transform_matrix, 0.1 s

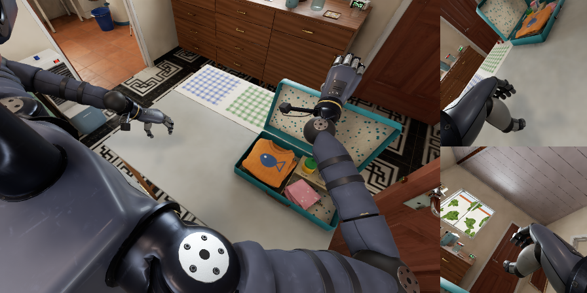R 702 -246 415, 94 8 -34, 34 4 94, 43, tips 15 18 124, 21 76 126, 4 76 125, -12 77 122, -27 79 109. L 377 256 112, 0 0 -100, -80 59 0, 62, tips 15 -9 125, 21 -85 125, 4 -86 126, -12 -85 122, -27 -88 109. Base. Camera 87 -258 765, 47 33 -82, 57 -82 -1
right matrix: -0.091 0.336 0.937 0.702 0.996 0.044 0.081 -0.246 -0.014 0.941 -0.339 0.415; gripper: 0.043; thumb: 0.015 0.018 0.124; index: 0.021 0.076 0.126; middle: 0.004 0.076 0.125; ring: -0.012 0.077 0.122; little: -0.027 0.079 0.109
left matrix: -0.594 -0.805 0.003 0.377 -0.805 0.594 0.003 0.256 -0.005 -0.001 -1.000 0.112; gripper: 0.062; thumb: 0.015 -0.009 0.125; index: 0.021 -0.085 0.125; middle: 0.004 -0.086 0.126; ring: -0.012 -0.085 0.122; little: -0.027 -0.088 0.109
base: 0.000 0.000 0.000

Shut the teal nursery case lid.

right matrix: -0.004 0.397 0.918 0.704 1.000 0.002 0.004 -0.269 -0.001 0.918 -0.397 0.395; thumb: 0.016 0.018 0.124; ring: -0.012 0.076 0.122
left matrix: -0.594 -0.805 0.003 0.377 -0.805 0.594 0.003 0.256 -0.005 -0.001 -1.000 0.113; little: -0.027 -0.087 0.109
